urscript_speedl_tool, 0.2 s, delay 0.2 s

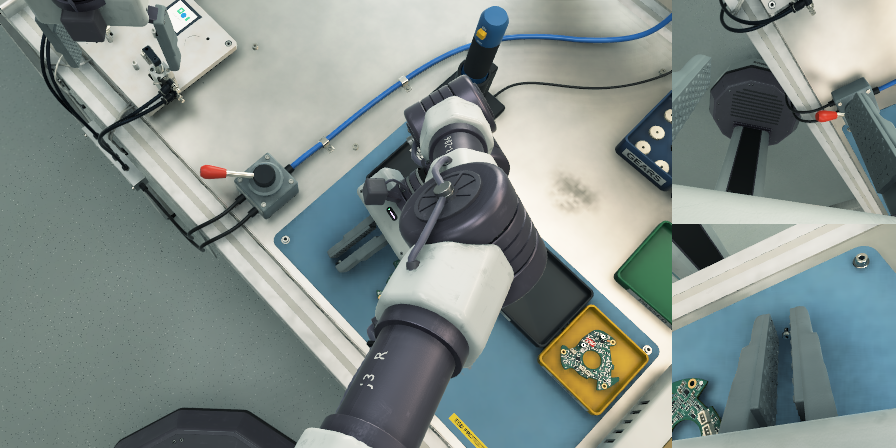R -1 854 225, -73 53 -43, -51 1 86, 12. L -241 664 420, 0 100 0, 100 0 -4, 104. Camera 862, 0 95 31, 100 0 0

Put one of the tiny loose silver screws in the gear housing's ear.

speedl(in_tool([0.001, 0.000, 0.004, -0.01, -0.01, -0.02]), a=5) # right
rq_move(255) # right
speedl(in_tool([0.000, 0.000, 0.000, 0.00, 0.00, 0.00]), a=5) # left
rq_move(0) # left
